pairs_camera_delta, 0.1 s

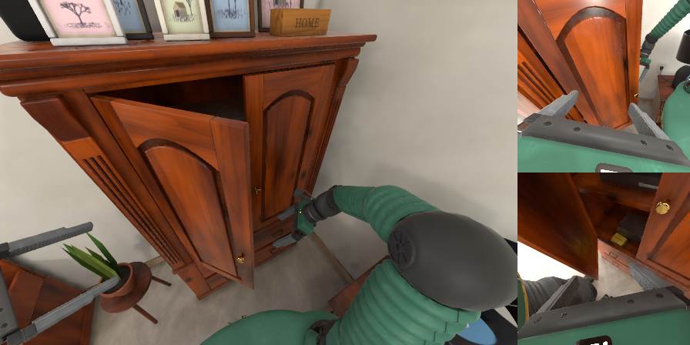R 79 215 649, -59 54 59, 23 -59 77, 110. L -309 157 328, 50 -15 85, 62 75 -23, 110. Base. Camera 990, 0 -74 -67

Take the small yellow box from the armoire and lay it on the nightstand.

R: position x=-42 y=+10 z=+32 rotation rx=-5.0 ry=+2.5 rz=+0.2 | L: position x=-5 y=+12 z=-19 rotation rx=+1.5 ry=+1.8 rz=+6.2 | base forward=+0 left=+0 turn_left=+0.0
